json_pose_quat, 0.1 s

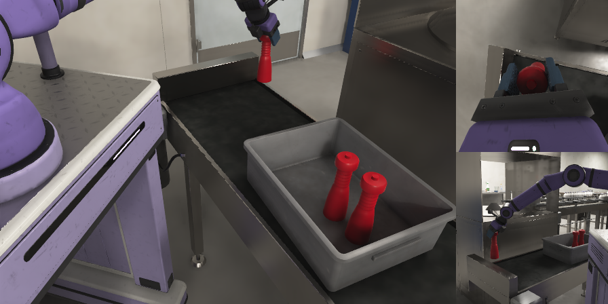R 484 835 211, 24 53 -81, 91 -40 0, 47. Camera 698 -404 654, -22 77 -60, 96 28 0
{"arm": {"position": [0.484, 0.835, 0.211], "rotation": [0.167, -0.798, -0.519, -0.257], "gripper": 0.047}}

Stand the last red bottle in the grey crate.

{"arm": {"position": [0.485, 0.833, 0.219], "gripper": 0.038}}
